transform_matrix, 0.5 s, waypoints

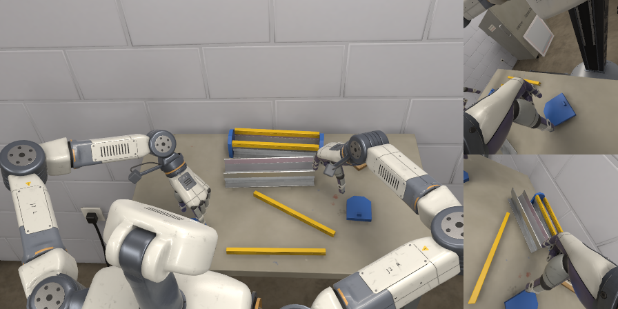R 591 -273 96, 1 -1 -100, 72 70 0, 60, tips 15 -4 124, 16 99 126, 6 44 74, -10 40 66, -21 39 60. L 448 75 66, 0 0 -100, 59 81 0, 43, tips 15 -6 127, 15 -84 128, 6 -43 71, -10 -40 63, -21 -39 57. Camera -312 -242 1155, 66 17 -73, 16 -98 -8
right matrix: -0.698 0.716 0.008 0.591 0.716 0.698 -0.009 -0.273 -0.012 -0.001 -1.000 0.096; gripper: 0.060; thumb: 0.015 -0.004 0.124; index: 0.016 0.099 0.126; middle: 0.006 0.044 0.074; ring: -0.010 0.040 0.066; little: -0.021 0.039 0.060
left matrix: -0.807 0.591 0.000 0.448 0.591 0.807 -0.001 0.075 -0.001 -0.001 -1.000 0.066; gripper: 0.043; thumb: 0.015 -0.006 0.127; index: 0.015 -0.084 0.128; middle: 0.006 -0.043 0.071; ring: -0.010 -0.040 0.063; little: -0.021 -0.039 0.057

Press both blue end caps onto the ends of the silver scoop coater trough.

right matrix: -0.252 0.967 -0.028 0.602 0.961 0.254 0.108 -0.219 0.111 0.001 -0.994 0.090; gripper: 0.061; middle: 0.006 0.044 0.075; ring: -0.010 0.041 0.066; little: -0.021 0.039 0.059
left matrix: -0.807 0.590 0.001 0.449 0.590 0.807 -0.002 0.075 -0.002 -0.001 -1.000 0.048; gripper: 0.058; thumb: 0.015 0.005 0.124; index: 0.015 -0.098 0.125; middle: 0.006 -0.043 0.075; ring: -0.010 -0.040 0.064; little: -0.021 -0.040 0.058
